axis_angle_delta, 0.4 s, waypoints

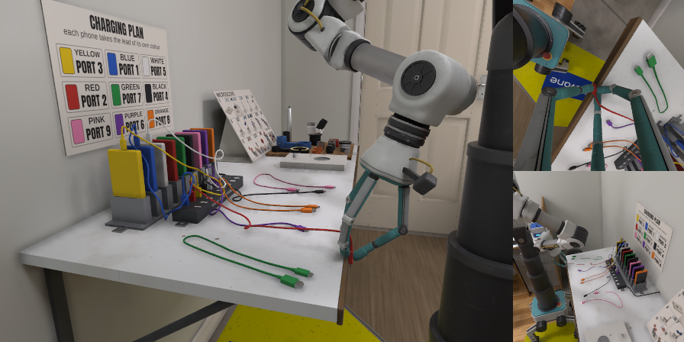R 230 24 11, 35 0 -94, 94 0 35, 3, tips 0 -17 198, 4 0 198, -4 0 198. Base. Camera 214 562 286, 30 -92 -25, -95 -30 -2

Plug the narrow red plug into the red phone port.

position: -0.3 0.0 0.1; rotation: -0.88 -0.45 -0.16 0.2; gripper: 0.3; thumb: 0.0 0.6 -0.1; index: -1.0 -0.3 -0.3; middle: 0.9 -0.3 -0.3
base: 0.0 0.0 0.0
